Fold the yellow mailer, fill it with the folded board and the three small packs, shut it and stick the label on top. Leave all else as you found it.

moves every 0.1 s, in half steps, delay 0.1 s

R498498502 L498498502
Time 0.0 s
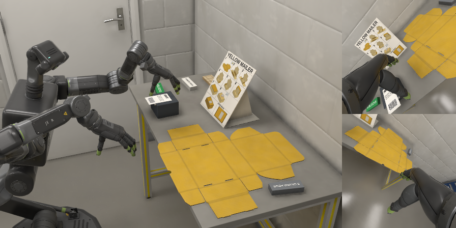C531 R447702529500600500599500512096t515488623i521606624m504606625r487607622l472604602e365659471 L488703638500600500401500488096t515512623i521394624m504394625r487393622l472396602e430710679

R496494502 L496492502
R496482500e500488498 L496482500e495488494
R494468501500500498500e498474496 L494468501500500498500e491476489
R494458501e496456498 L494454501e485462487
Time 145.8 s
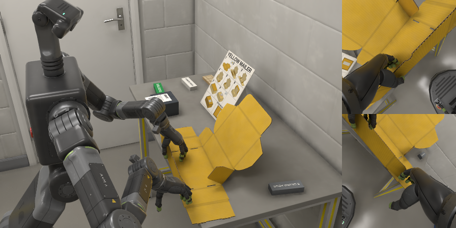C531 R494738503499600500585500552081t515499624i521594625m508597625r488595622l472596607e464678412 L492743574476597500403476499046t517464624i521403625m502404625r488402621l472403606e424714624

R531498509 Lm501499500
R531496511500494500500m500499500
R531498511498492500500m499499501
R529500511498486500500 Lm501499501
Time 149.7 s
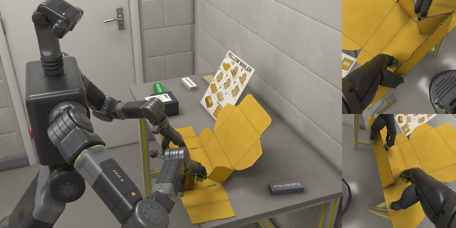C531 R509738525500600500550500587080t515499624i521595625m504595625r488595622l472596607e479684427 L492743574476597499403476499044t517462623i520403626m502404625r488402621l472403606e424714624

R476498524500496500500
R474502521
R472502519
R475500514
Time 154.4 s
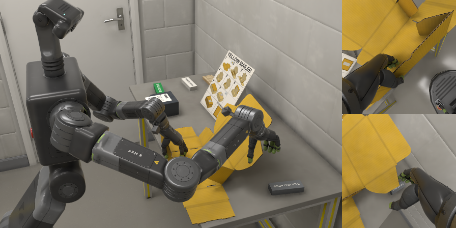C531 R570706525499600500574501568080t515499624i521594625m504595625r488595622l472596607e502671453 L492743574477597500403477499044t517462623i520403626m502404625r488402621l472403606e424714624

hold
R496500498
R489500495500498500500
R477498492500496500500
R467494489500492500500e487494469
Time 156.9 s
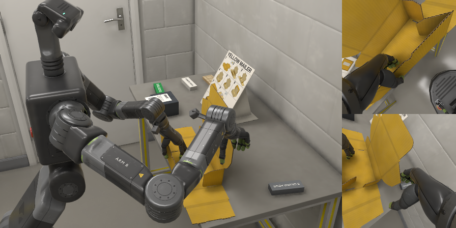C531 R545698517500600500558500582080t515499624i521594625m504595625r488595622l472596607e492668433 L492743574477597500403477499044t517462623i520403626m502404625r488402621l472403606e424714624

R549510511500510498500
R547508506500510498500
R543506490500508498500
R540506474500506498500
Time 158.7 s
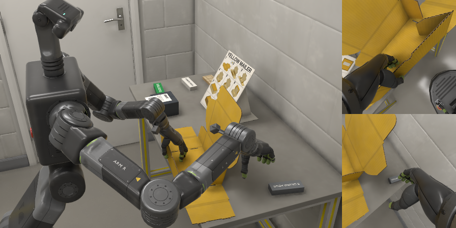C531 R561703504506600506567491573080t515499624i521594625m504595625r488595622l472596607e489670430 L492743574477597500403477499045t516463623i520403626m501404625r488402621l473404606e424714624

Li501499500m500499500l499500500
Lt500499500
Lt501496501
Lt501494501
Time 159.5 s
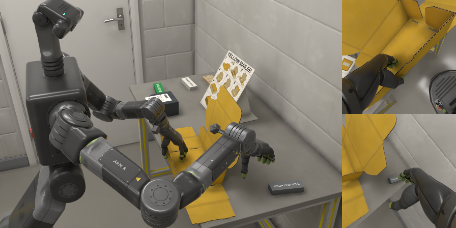C531 R561703504506600506567492573080t515499624i521594625m504595625r488595622l472596607e489670430 L492743574476597499403476500046t517464624i519403626m502404625r488402621l473405607e424714624

Lt501495497m500501500
Lt501499497
hold
R500500502t500503500i500497500m500498500r500498500l500498501 Lt500503500
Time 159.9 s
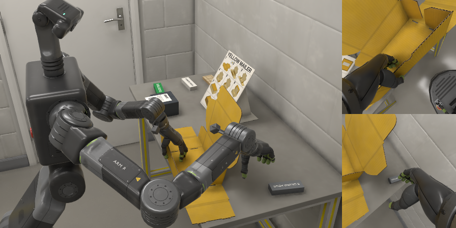C531 R561703504506600506567492573080t515499624i521594625m504595625r488595622l472596607e489670430 L492743574476597499403476500044t517462622i519403626m502404625r488402621l473405607e424714624

R494502499502500498500t500505500i500495500m500495500r500496500l500496502 Lt499505502
R483506494504502496500t500505500i500495500r500496500l501496502 Lt499505503
R468512485505504493500t500501500i500499500m501500500r500496500
R454518476507506491500t500509500i500495500m500498499 Lt500499501
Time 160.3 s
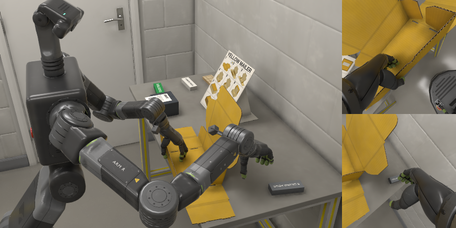C531 R560704504507599507568490573071t515504624i521589625m504591625r488591622l472592608e488670428 L492743574477597499403477500049t517468624i519403626m502404625r488402621l473405607e424714624

R441526469509508489500t500501500i500499500m500498500 Lt500494499
R430532464511508489500t500506500i500497500 Lt501490497
R428536465513508489500t500497500i500502500 Lt501490496
R431536466513508487500 Lt501493496
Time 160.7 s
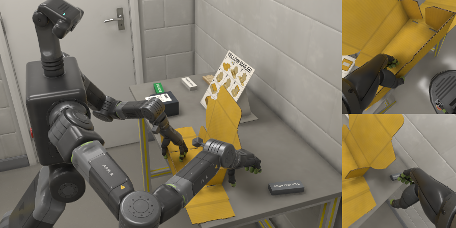C531 R549709498515598513570480569065t515508624i521587625m504589625r488589622l473589609e476668416 L492743574476597499403476500046t517465624i519403626m502404625r488402621l473405607e424714624

R433536472513508487500 Lt501495496
R433538476513508489500
R442536483511506491500
R451532489509506491500
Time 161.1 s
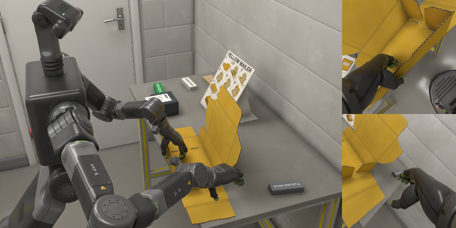C531 R535716491525595520572468562068t515506624i521588625m504589625r488589622l473589609e462660406 L492743574477597499403477500044t518462621i519402626m502404625r488402621l473405607e424714624

R457528490507506491500
R457526492505506491500
R455528492505506491500
R455528492507508489500
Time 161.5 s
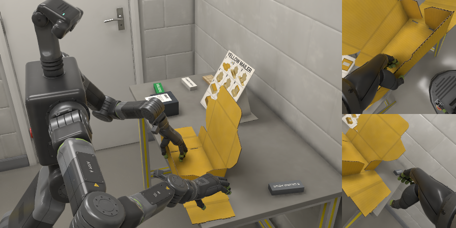C531 R526722489532592524572460557068t515506624i521588625m504589625r488589622l473589609e457655403 L492743574477597499403477500044t518462621i519402625m502404625r488402621l473405607e424714624

R453530490507508489500
R439538492509508487500
R425548491511510485500e480528496
R421554491512512483500
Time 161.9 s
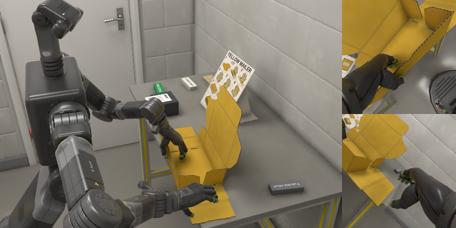C531 R515728486540588527571452551068t515506624i521588625m504589625r488589622l473589609e455653402 L492743574477597499403477500044t518462621i519402625m502404625r488402621l473405607e424714624

R427560491512514481500
R437566496512512483500
R454568502510512483500e431600511
R475574510510512483500
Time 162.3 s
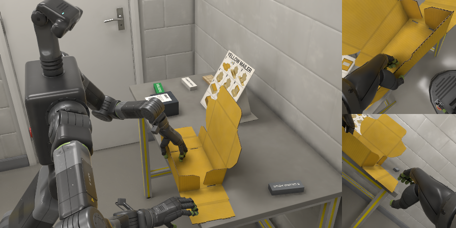C531 R501739485553579530568439540068t515505624i521588625m504589625r488589622l473589609e447667402 L492743574477597499403477500044t518462621i519402625m502404625r488402621l473405607e424714624

R490578517510512481500
R496584522508510481500
R500582524508510483500
R510564523505506489500
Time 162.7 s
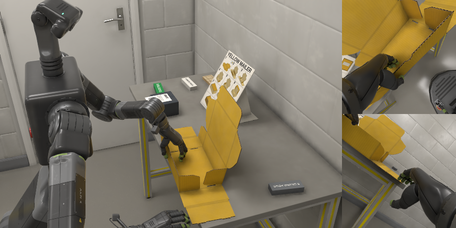C531 R498755487565569531562428530068t515505624i521588625m504589625r488589622l473589609e433689409 L492743574477597499403477500044t518462621i519402625m502404625r488402621l473405607e424714624

R524538520501504494500
R532520515500502498500
R527508511
R517502506
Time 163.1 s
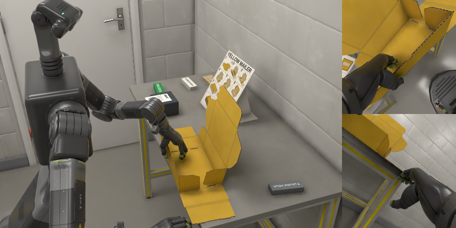C531 R501764491571564530559423526068t515505624i521588625m504589625r488589622l473589609e431700417 L492743574477597499403477500044t518462621i519402625m502404625r488402621l473405607e424714624

hold
R504500502
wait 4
L496518502
hold
hold
Rm500500499
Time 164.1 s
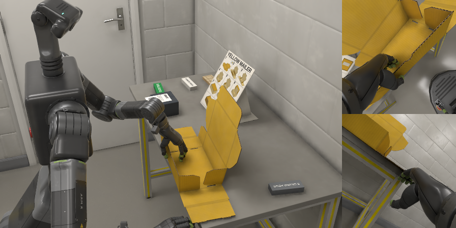C531 R503764492570564530559423526068t515505624i521588625m504588625r488589622l473589609e432701417 L492743574477597499403477500044t518462621i519402625m502404625r488402621l473405607e424714624

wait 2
Rm500501500 L496520502
Re476508504
Re453514511
R500500504m500501501e441518516
Re442518520
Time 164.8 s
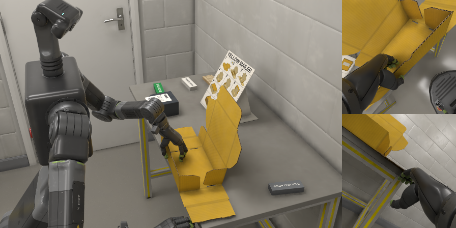C531 R503765492570564530559423526068t515505624i521588625m504588625r488589622l473589609e428703418 L492743574477597499403477500044t518462621i519402626m502404625r488402621l473405607e424714624

Re442518524
Re444516527
Re447516529
Re449516531
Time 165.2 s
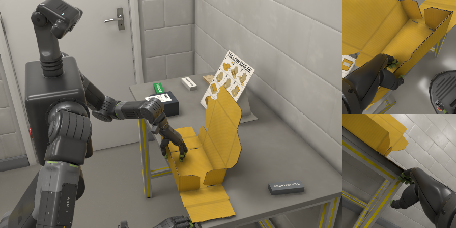C531 R503764492570564530559423526068t515505624i521588625m504589626r488589622l473589609e416706423 L492743574477597499403477500044t518462621i519402626m502404625r488402621l473405607e424714624

R502498500e458512526
R502492500
R504484502500500502500
R504474502498498504500
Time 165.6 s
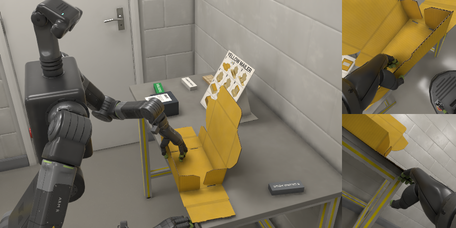C531 R503764492570564530559423526068t515505624i521588625m504589626r488589622l473589609e408709428 L492743574477597499403477500044t518462621i519402626m502404625r488402621l473405607e424714624

R506464501497498506500m500500499
R508456501497498508500
R508452501495498511500e464490505
R508446503495496513500
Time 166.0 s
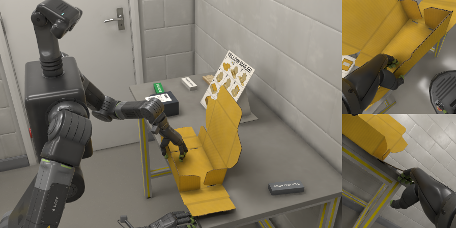C531 R503758492567567530561426528067t515505624i521588625m504587625r488589622l473589609e405706426 L492743574477597499403477500044t518462621i519402625m502404625r488402621l473405607e424714624

R507446505493496515500
R507448505493496515500
R505448508493494515500e434538609
R503448508491490515500m499502501
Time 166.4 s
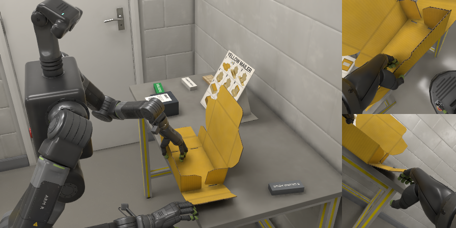C531 R504748492560575529567433532067t515505624i521588625m504587625r488589622l473590609e394709436 L492743574477597499403477500044t518461620i519401625m502404625r488402621l473405607e424714624

R503450512490486517500e491526557 Lt498505503
R505450516492486517500m499502500 Lt498504503
R506454520491484515500m500502500 Lt498501503
R504456522491482515500m501501500 Lt499499502i501501500
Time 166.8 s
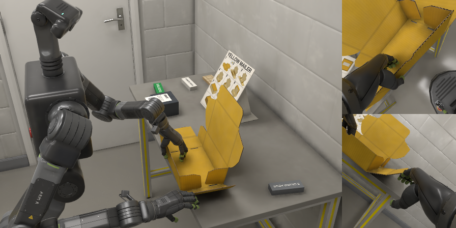C531 R504738494550582529571443542068t515505624i521588625m503589626r488589622l473590609e391715450 L492743574477597499403477500047t517465623i519401625m502404625r488402621l473405607e424714624

R506460520491480513500m501499500e547518487 Lt499499501
R510464519495474509500 Lt500499499
R514470519496470504500i500502500
R514474519496468504500
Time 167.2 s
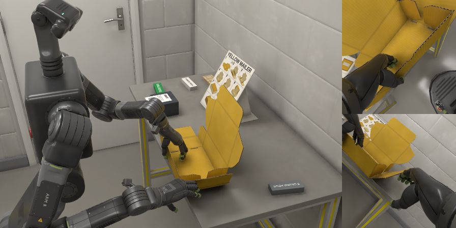C531 R504730497539587530568451554067t515505624i521587626m504589625r488589622l473590609e400718447 L492743574477597499403477500047t516464624i519401625m502404625r488402621l473405607e424714624

R514476521496468504500i500502500 Lt500501498
R516478521496466504500 Lt501501498
R516480521496466504500
R518482520496468504500 Lt501499499
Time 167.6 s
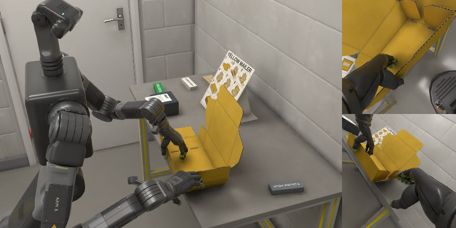C531 R507725501529589536555454570068t515505624i521588626m504589625r488589622l473590609e415717437 L492743574477597499403477500048t517465622i519401625m502404625r488402621l473405607e424714624

R518484520498468502500 Lt501498500
R520488520498468500500 Lt501496501
R520490518500466500500i500501499e570480477
R520492518500466500500e572476477
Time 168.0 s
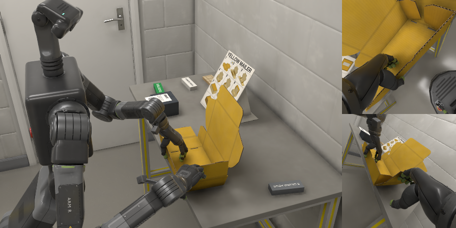C531 R510722505519590539538456581068t515505624i521588626m504589625r488589622l473590609e430714431 L492743574477597499403477500048t517465622i519401625m502404625r488402621l473405607e424714624

R522492520500468500500
R522492522500468500500i500502500
R522490524500468502500
R522492524500466502500
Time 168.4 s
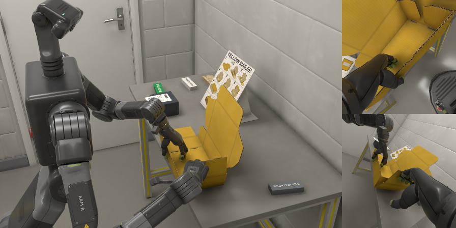C531 R513720508510590543518456588068t515505624i521588625m504589625r488589622l473590609e445711429 L492743574477597499403477500046t518464623i519401625m502404625r488402621l473405607e424714624

R524494524500468500500
R527496526502468500500
R525496528502470500500
R523494526502472500500i500500501
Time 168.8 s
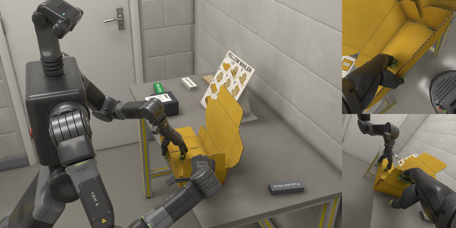C531 R517719513499590544498456590068t515505624i521589625m504588625r488589622l473590609e458709434 L492743574477597499403477500046t518464623i519401625m502404625r488402621l473405607e424714624

R518496522500478500500i500499500
R514498517500484500500
R507500511500492500500i500499500
R503500506500496500500
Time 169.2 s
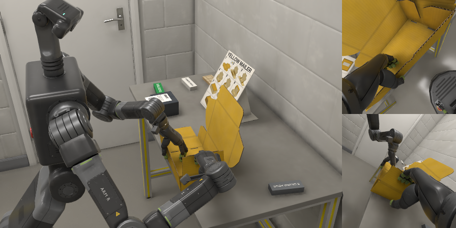C531 R520718517492589545483455588068t515505624i521588625m504588625r488589622l473590609e468708440 L492743574477597499403477500046t518464623i519401625m502404625r488402621l473405607e424714624

Rm499501500
R502500502
Rm500502500
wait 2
Lt500496500
Lt500492499
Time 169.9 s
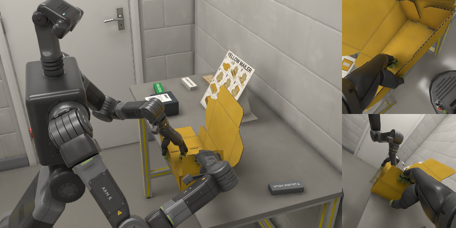C531 R521718517491589545482455587068t515505624i521588625m504588625r488589622l473590609e469708441 L492743574477597499403477500046t518464623i519401625m502404625r488402621l473405607e424714624

Lt500489497
Lt500488496
hold
Lt500492496
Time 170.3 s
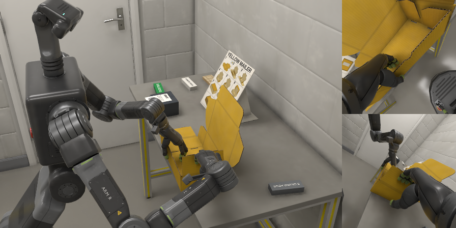C531 R521718517491589545482455587068t515505624i521588625m504589625r488589622l473590609e469708441 L492743574477597499403477500042t517459623i519400625m502404624r488402621l473405607e424714624

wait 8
Rm500500499
hold
hold
R502498504m500501500
R503496508
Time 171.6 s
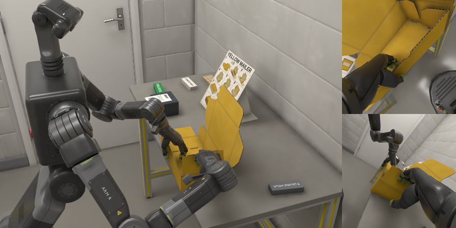C531 R521718517491589545482455587068t515505624i521588625m504588624r488589622l473590609e469708441 L492743574477597499403477500042t517459622i519400625m502404624r488402621l473405607e423714624

R505494514496498500500m500501501
R506494520
R504492526494496499500
R503492528494496499500
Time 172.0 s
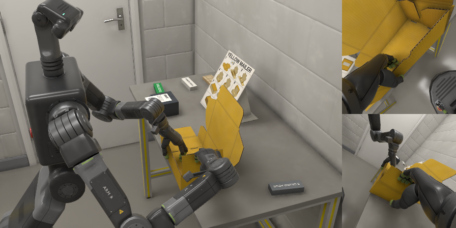C531 R521717519491590543481456588068t515505624i521588625m504588625r488589622l473590609e471707442 L492743574477597499403477500042t517459622i519400625m502404624r488402621l473405607e423714624

R501494530492496499500m500501500
R499498530492498499500
R497504532492500499500
R495508531492500499500m500502500
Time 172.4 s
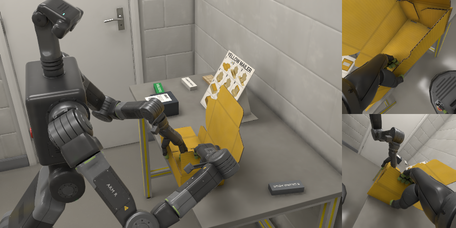C531 R521716524491592538478461589067t515505624i521587626m504588625r488589622l473590609e474706445 L492743574477597499403477500042t517459622i519400625m502404624r488402621l473405607e423714624

R495512529492500499500i500503500
R496514526494500499500
R496516524
R496518522i500504499
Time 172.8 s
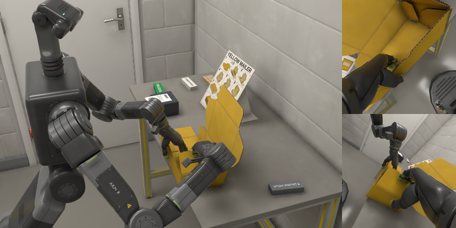C531 R520719529492594534478465591067t515505624i521586626m504589625r488589622l473590609e476707448 L492743574477597499403477500042t517459622i519400625m502404624r488402621l473405607e423714624

R496520518
R499518514i500504500
R501514510
R501510508
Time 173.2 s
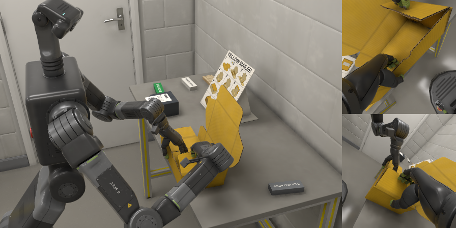C531 R519722532492594534478465591069t515505624i521590625m504588625r488589622l473590609e475708450 L492743574477597499403477500042t517459622i519400625m502404624r488402621l473405607e423714624

Ri501500500
Ri500499500
hold
Ri500499500
Ri500498500
R502504504m501502501
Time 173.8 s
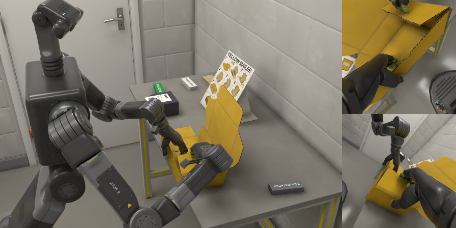C531 R518723533492594534478465591069t515505624i521590625m504588625r488589622l473590609e475708450 L492743574477597499403477500042t517459622i519400625m502404624r488402621l473405607e423714624

R502506504
R501510508
R501514510m500502501
R499520512e495510513
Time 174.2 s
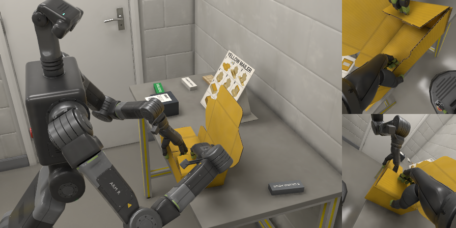C531 R518724534492594534478465591068t515505624i521588625m505588625r488589622l473590609e475709450 L492743574477597499403477500042t517459622i519400625m502404624r488402621l473405607e423714624

R501524510
R501526508494500499500
R500528504490500499500
R500526504488500497500m499502500
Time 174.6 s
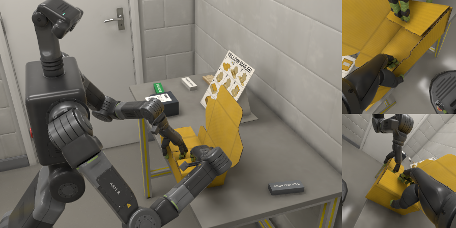C531 R518728535493594532478467592068t515505624i521588625m504589626r488589622l473590609e474710452 L492743574477597499403477500042t517459622i519400625m502403624r488402621l473405607e423714624

R502522502486500497500
R502520502484500498500m499500500
R502518500484500498500m500499500
R504518500486500497500m500498501 L496520502
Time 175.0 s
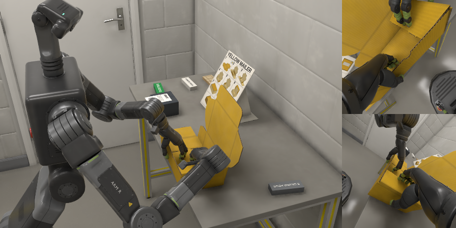C531 R518731535494597525477475594069t515505624i521588625m504591625r488589622l473590609e475709452 L492743574477597499403477500042t517458622i519400625m502403624r488402621l473405607e423714624

R504518500488500499500m500497501
R504518500490500499500m500496501
hold
R502518500492500501500m500495501 Lt498505503
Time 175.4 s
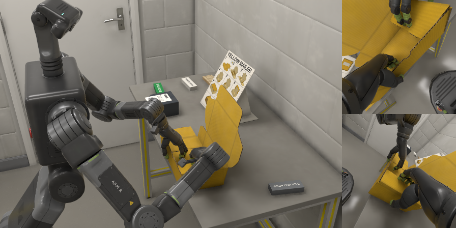C531 R518731535496598521477478595070t515505624i521589625m504592625r488589622l473590609e476709453 L492743574478597499403478500042t517458622i519399625m502403624r488402621l473405607e423714624

Ri499499500m500494501
Lt498505502
Rm500493502 L494518503t499502500
L494510503t500499499i501500500l500499500
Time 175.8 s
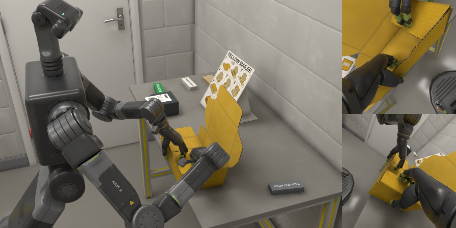C531 R518731535495598521477478595070t515505624i521589625m504591625r488589622l473590609e476709453 L492743574477597499403477500046t515464625i519400625m502404624r488402621l473405607e424714624

Ri500499501m499492502 L494500503t501498499i500499500m500499500
L496482504t501499500i500499500m500498500r500498500
L499460508499500506500t501501500i499499500m500497500r500497500l500498499
Rm499492501 L503444512494496501500t500510501i500497500m500495500r500495500l500496498
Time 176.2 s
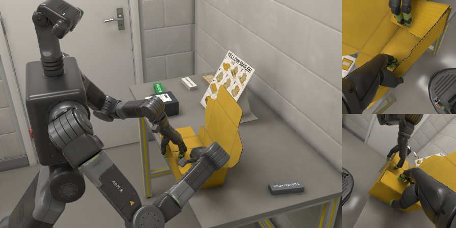C531 R518731535495598521477478595069t515505624i521588626m504590625r488589622l473590609e476709453 L491741575474597500403474500047t516462624i520398625m502402624r488401621l472404607e425714624

Ri500499500 L502442518488494497500t499523501i501496500m501491501r500494500l500493496
Rm499491501 L500446526485492495500t499533501m502493501r500494500l500493496
L499450530485492495500t499530500i501499500l500496498
Ri500500499 L498462526487494495500t500519499l500499500
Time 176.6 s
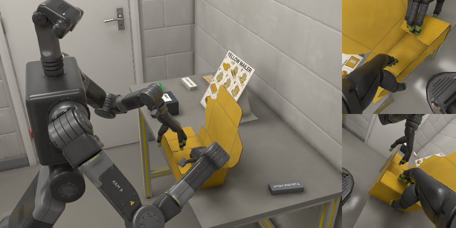C531 R518731535495598521476478595068t515505624i521588626m504590625r488589622l473590609e476709453 L491730578477597491403477498081t515490626i520395624m503394626r487394621l472397603e425712627

R504520496 L498478520492496497500l500499500
L499492512
Rm500491501 Ll500501500
Lt500501500m500501500l500501501
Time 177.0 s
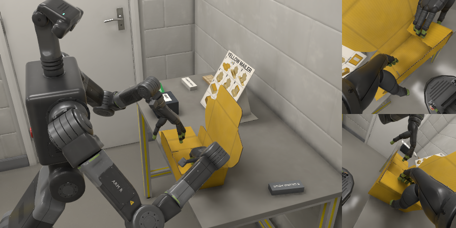C531 R518731535495598521476478595068t515505624i521588625m504589625r488589622l473590609e476709453 L490725581479597486402479497094t515503625i521394624m504393626r487393621l472397603e423711630

Lm500502500r500501500l499501501
Rm499490501 Li500501501m500504500r500502500l499501501
Ri500501501 Li500502501m500504500r500503500l500503501
Li500503501m500504500r500504500l500503502
L506500499i500503501m500504500r500504500
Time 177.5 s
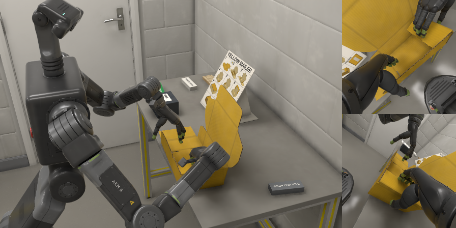C531 R518731535495598522476478595068t515505624i521588625m504589625r488589622l473590609e476709453 L490726581479597486402478497093t515504625i521395625m504397625r487395622l472400605e423711630

L508502499i500504501m500504500r500504500
Rm499489501 Li500504500r500504500
Ri500499500 Li501503500
L502500500i501502500
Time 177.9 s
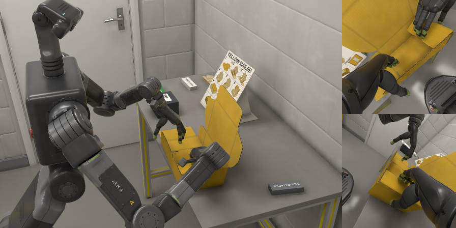C531 R518731535495598522476478595069t515505624i521589626m504589625r488589622l473590609e476709453 L491726581479597486402478497088t515504625i520401626m504402625r488400621l472402606e423711629

Li500501500
Ri500499499m499489500 L502498502498500500500t500497500i500503500m500504500r500504500l501501500
L503496510498498500500t500491500i500508500m500509500r500510500l501505502
L504492522496496498500t500489500i500511500m500512500r500512500l500506503
L508486539494494497500t500490500i500511500m500512500r500512500l500509503
